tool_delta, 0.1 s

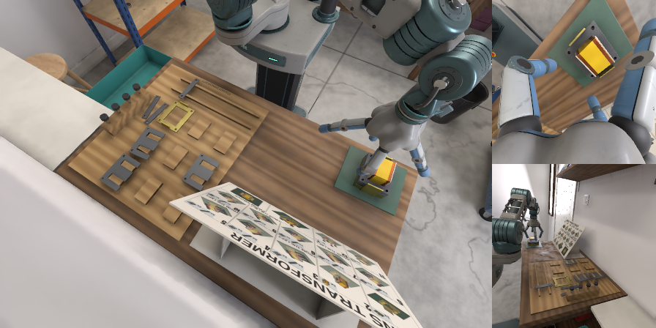R 307 508 269, 0 100 0, -48 0 -88, 87, tips 0 -53 157, 124 0 138, 0 53 157, -124 0 138. Base. Camera 617, 1 91 42, 100 -1 0

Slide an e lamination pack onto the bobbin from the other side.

R497501496500500500491t500505499i500500500m500492499r502500502 B500500500
